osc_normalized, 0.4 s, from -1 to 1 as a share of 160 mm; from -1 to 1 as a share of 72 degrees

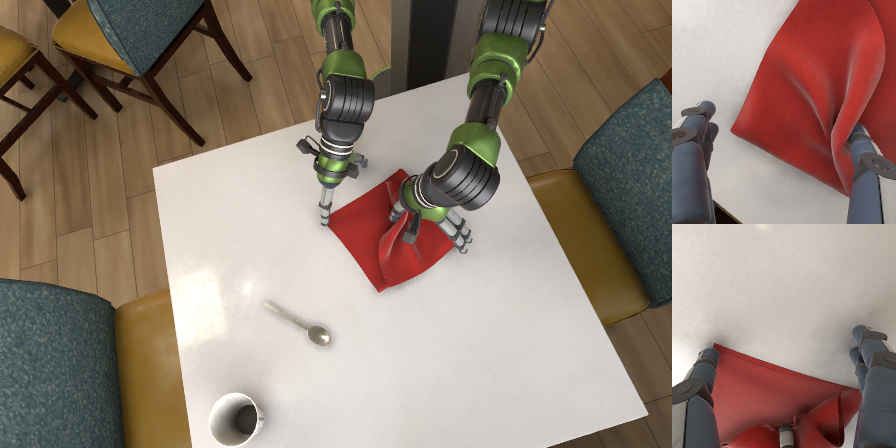R 537 63 18, -4 0 -100, -100 1 4, 126, tips 0 -75 146, 12 74 147, -12 74 147. L 546 258 35, 1 15 -99, 1 -99 -15, 126, tips 0 74 146, 12 -74 147, -12 -74 147. Camera 886 342 879, -29 -27 -92, -48 87 -10

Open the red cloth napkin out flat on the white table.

[0.000, 0.000, 0.000, 0.000, 0.000, 0.000, -1.00, 0.000, 0.000, 0.000, 0.000, 0.000, 0.000, 0.000, 0.000, 0.000, 0.215, -0.329, 0.086, -0.030, -0.002, 0.001, -1.00, 0.000, 0.015, -0.008, 0.000, 0.000, 0.000, 0.000, 0.000, 0.000]
